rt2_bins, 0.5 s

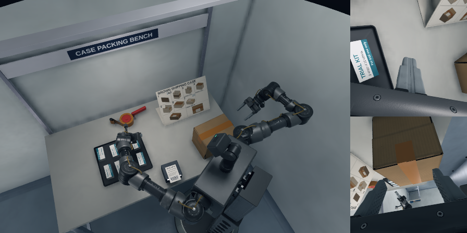R 164 -526 265, 32 63 -71, -89 45 0, 80. L 670 -6 161, -1 -68 -73, -79 -44 42, 0. Base. Camera 3 527 1649, 32 -45 -83, -81 -59 2

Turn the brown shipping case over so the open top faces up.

0 129 128 124 128 128 128 70 90 107 137 138 183 174 69 128 128 128
